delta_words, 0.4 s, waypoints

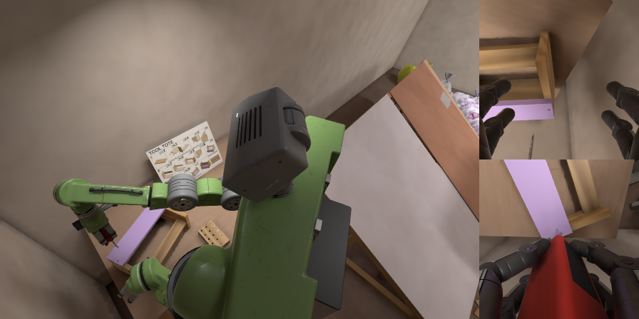R -463 808 357, -1 100 -5, 74 -2 -68, 18, tips 21 -16 144, 18 19 146, -18 16 145, -18 -16 145. L -339 917 233, -42 89 18, -45 -3 -89, 103, tips 19 59 147, 18 -60 147, -18 -60 147, -18 59 147. Base. Camera 1158, 3 74 68, 100 -3 0

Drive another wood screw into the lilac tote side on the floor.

R right 17 down 7 away 45 cw 26 close 14t496532480i502450464m500454466r500547466 L right 0 ccw 1t500499500i500500500m500500500r500500500 B500500500
